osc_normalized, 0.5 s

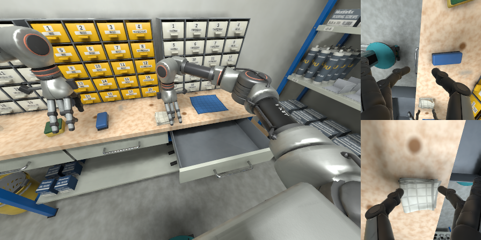R 642 -156 900, 0 0 -100, -100 -3 0, 73, tips 0 -47 145, 23 102 129, 0 44 147, -23 103 129. L 620 224 1014, 0 0 -100, 99 -11 0, 46, tips 0 33 145, 23 -102 129, 0 -31 147, -23 -103 129. Base. Camera 129 -29 1309, 70 -26 -66, -35 -94 0

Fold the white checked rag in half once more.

[0.106, 0.084, 0.017, 0.000, 0.002, -0.067, 0.31, 0.000, 0.099, 0.004, 0.000, 0.000, 0.000, 0.000, -0.106, 0.000, 0.000, 0.000, 0.000, 0.000, 0.000, 0.000, 0.000, 0.000, 0.000, 0.28, 0.000, 0.000, 0.000, 0.000, 0.000, 0.000, 0.000, 0.000, 0.000, 0.000, 0.000, 0.000, 0.000, 0.000, 0.000]
